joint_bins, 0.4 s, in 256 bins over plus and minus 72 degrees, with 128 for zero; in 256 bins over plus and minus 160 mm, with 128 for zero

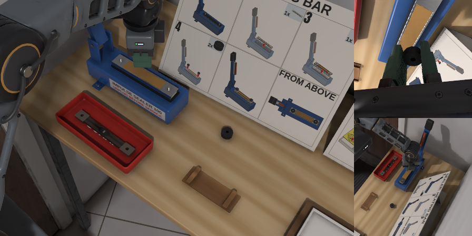R joints -11 30 84 0 66 -119, 562 98 127, 0 0 -100, 76 65 0, 23. Torso joints 405. Camera 107 -375 815, 45 37 -81, 65 -76 2

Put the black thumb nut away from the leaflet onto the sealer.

117 131 128 128 125 125 47 128
